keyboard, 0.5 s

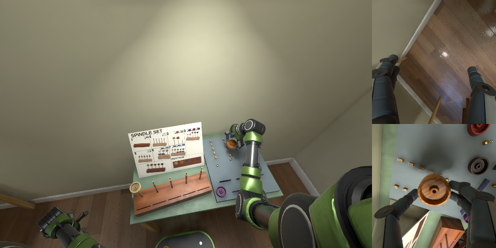R 287 771 514, 0 100 1, 59 1 -80, 53, tips 0 -36 145, 12 35 147, -12 34 147. L -595 975 123, -33 91 25, 67 42 -61, 126, tips 0 75 145, 12 -74 147, -12 -74 147. Base. Head -9 49. Camera 1716, 0 75 66, 100 0 0

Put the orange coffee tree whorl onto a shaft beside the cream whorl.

R> a77 r42 s47 q5 x15
